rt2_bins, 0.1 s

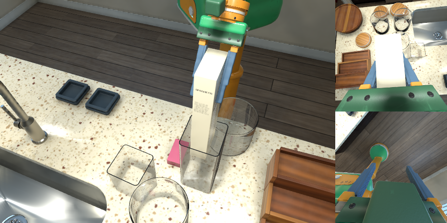R 274 -232 408, 0 0 -100, 0 -100 0, 80. L 318 491 399, 42 42 -81, 71 -71 0, 40. Camera 506 791 788, -20 -59 -79, -92 38 -5

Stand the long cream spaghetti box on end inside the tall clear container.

0 128 128 128 128 128 128 0 128 128 112 128 128 128 164
